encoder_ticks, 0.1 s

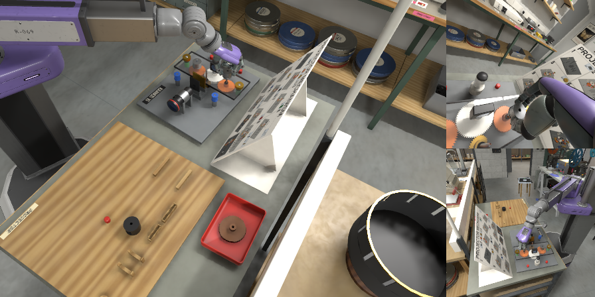R joints -58 89 148 5 -52 -7, 416 643 93, 0 0 -100, 44 90 0, 24, tips 15 28 122, 24 67 123, 6 68 123, -8 28 65, -17 31 57. Torso joints 662. Base. Camera 1033 111 842, -42 37 -83, 59 80 6
1385,3065,148,2100,1451,1963,24,15,28,122,24,67,123,6,68,123,-8,28,65,-17,31,57,662,0,0,2048

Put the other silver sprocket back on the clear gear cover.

1386,3062,147,2100,1455,1962,10,16,41,117,23,59,121,6,59,120,-8,28,64,-16,31,57,662,0,0,2048
